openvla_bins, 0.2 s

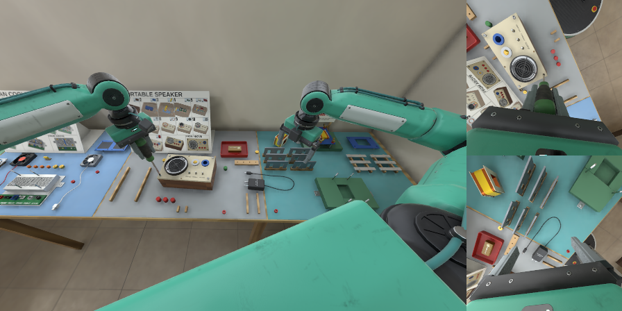R 222 -20 581, 0 66 75, 64 58 -50, 110. L -293 -12 525, 2 68 74, -65 56 -50, 29. Base. Head -20 49. Camera 609, 0 -66 -75

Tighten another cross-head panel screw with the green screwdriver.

128 128 128 128 128 128 255 126 129 127 129 186 194 0 128 128 128 128 128
